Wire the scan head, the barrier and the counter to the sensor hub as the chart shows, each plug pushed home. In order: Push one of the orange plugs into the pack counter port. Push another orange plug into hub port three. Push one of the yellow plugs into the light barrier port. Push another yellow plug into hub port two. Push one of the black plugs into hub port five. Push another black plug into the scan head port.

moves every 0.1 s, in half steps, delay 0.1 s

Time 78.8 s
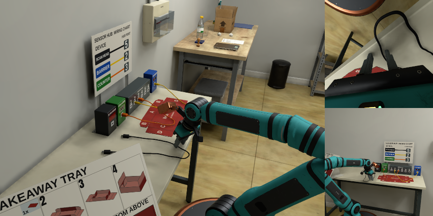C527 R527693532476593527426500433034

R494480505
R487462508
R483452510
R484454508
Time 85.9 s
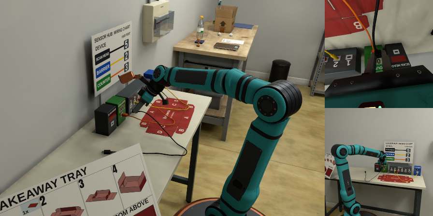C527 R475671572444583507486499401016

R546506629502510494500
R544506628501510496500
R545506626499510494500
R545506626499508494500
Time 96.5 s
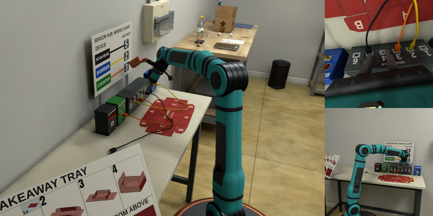C527 R486673636461592508482501402034

R468502363499472502500
R468502363499470502500
R468502363499470502500
R466502365499470502500
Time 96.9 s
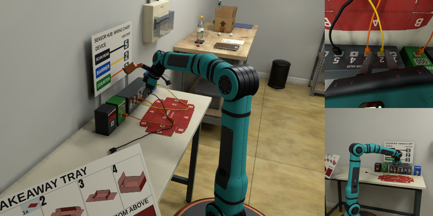C527 R480673612460592500501501400034

R466502365499472502500
R468502363498470503500
R468502363498470503500
R468502363498470503500
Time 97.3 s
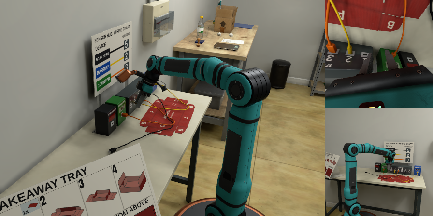C527 R474674588460591493518501402034

R466502365497472500500
R469502364497472500500
R468502366496470502500
R469502364498470503500
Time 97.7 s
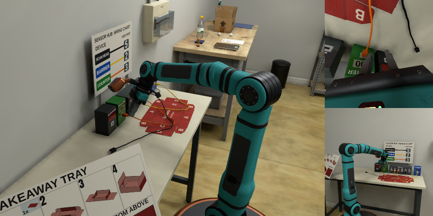C527 R467675564461591486536501407034

R466500365498470503500
R468502363498470503500
R467508368496470502500
R469516374496468502500
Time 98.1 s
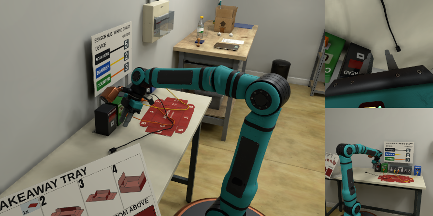C527 R460675537464590478554501416034

R475528394496466502500
R482538417496466502500
R488540449496472502500
R495534474497480500500
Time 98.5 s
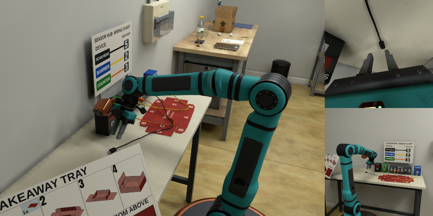C527 R456680521468590470568500427034

R499518492499490502500
hold
hold
R503498500
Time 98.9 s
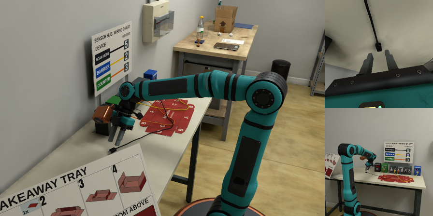C527 R455685518470590467574500433034

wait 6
R503504500500502500500
R503514500
R502528497500504500500
R501536496
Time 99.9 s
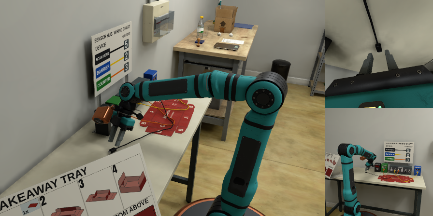C527 R455686517470589467574500432034

R499534494
R499524494500502500500
R500512497
hold
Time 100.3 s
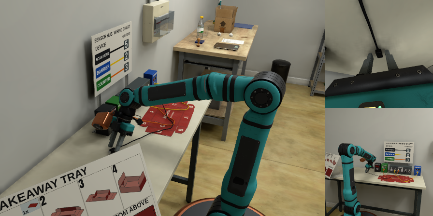C527 R454692517470590467573500431034

hold
R503498500500500500466
hold
hold
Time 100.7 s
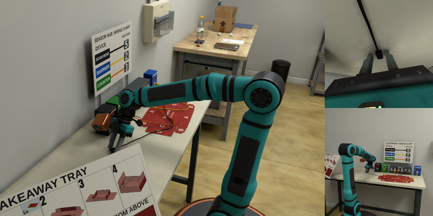C527 R454693517470590468572500431028

hold
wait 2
R503486500499502502500
R503474500499508502500
R505450504500516500500
